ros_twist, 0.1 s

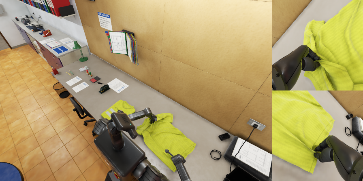R 362 -227 31, -21 0 -98, 98 0 -21, 0, tips 16 40 124, 21 51 126, 5 47 126, -12 46 122, -28 88 110. L 532 197 37, -26 2 -97, -96 8 26, 0, tips 11 -43 124, 21 -49 125, 3 -51 127, -12 -47 122, -27 -49 109. Base. Camera -173 -370 1359, 49 55 -68, 71 -70 -6

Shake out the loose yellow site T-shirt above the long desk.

right_twist: {linear: {x: 0.000, y: 0.000, z: 0.000}, angular: {x: 0.00, y: 0.00, z: 0.00}}
right_gripper: {position: 0.000}
right_thumb: {thumb_x: 0.000, thumb_y: 0.000, thumb_z: 0.000}
right_index: {index_x: 0.000, index_y: 0.000, index_z: 0.000}
right_middle: {middle_x: 0.000, middle_y: 0.000, middle_z: 0.000}
right_ring: {ring_x: 0.000, ring_y: 0.000, ring_z: 0.000}
right_little: {little_x: 0.000, little_y: 0.000, little_z: 0.000}
left_twist: {linear: {x: 0.000, y: 0.000, z: 0.000}, angular: {x: 0.00, y: 0.00, z: 0.00}}
left_gripper: {position: 0.000}
left_thumb: {thumb_x: -0.016, thumb_y: 0.083, thumb_z: 0.069}
left_index: {index_x: 0.012, index_y: -0.063, index_z: 0.042}
left_middle: {middle_x: -0.005, middle_y: -0.052, middle_z: 0.018}
left_ring: {ring_x: -0.010, ring_y: -0.038, ring_z: 0.000}
left_little: {little_x: -0.020, little_y: -0.040, little_z: 0.010}
cmd_vel: {linear: {x: 0.000, y: 0.000}, angular: {z: 0.00}}
